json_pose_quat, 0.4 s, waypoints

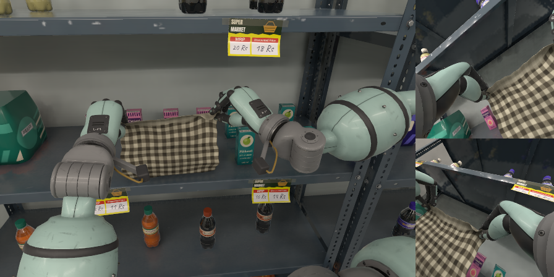R 430 320 1002, 75 49 -46, 38 26 89, 0, tips 14 39 126, 21 50 126, 4 50 126, -12 47 122. L 425 533 985, 85 1 -53, -53 0 -85, 0, tips 14 -41 125, 21 -51 126, 4 -50 126, -12 -47 122. Camera -114 397 1231, 88 -9 -48, -10 -99 0
{"right": {"position": [0.430, 0.320, 1.002], "rotation": [0.250, 0.404, 0.752, 0.458], "gripper": 0.000, "thumb": [0.014, 0.039, 0.126], "index": [0.021, 0.050, 0.126], "middle": [0.004, 0.050, 0.126], "ring": [-0.012, 0.047, 0.122]}, "left": {"position": [0.425, 0.533, 0.985], "rotation": [0.346, -0.621, 0.615, -0.341], "gripper": 0.000, "thumb": [0.014, -0.041, 0.125], "index": [0.021, -0.051, 0.126], "middle": [0.004, -0.050, 0.126], "ring": [-0.012, -0.047, 0.122]}}

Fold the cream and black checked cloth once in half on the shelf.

{"right": {"position": [0.432, 0.321, 1.017], "rotation": [0.250, 0.404, 0.749, 0.463], "thumb": [0.015, 0.052, 0.122], "index": [0.021, 0.042, 0.123], "middle": [0.004, 0.046, 0.124]}, "left": {"position": [0.427, 0.533, 0.998], "rotation": [0.347, -0.621, 0.614, -0.341], "thumb": [0.017, -0.061, 0.117], "index": [0.020, -0.038, 0.120], "middle": [0.005, -0.043, 0.122]}}
